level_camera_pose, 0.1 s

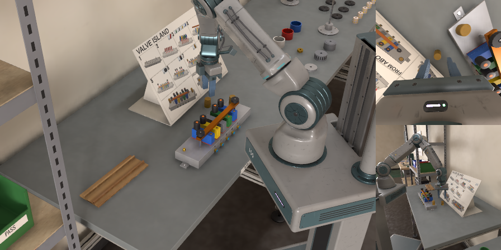R 76 1069 1582, 0 100 0, 40 0 -91, 43. Base. Camera 1148, 0 62 79, 100 0 0
R519767645500600500540500409043 B500500500

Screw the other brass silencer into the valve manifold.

R518770646499600500544500410043
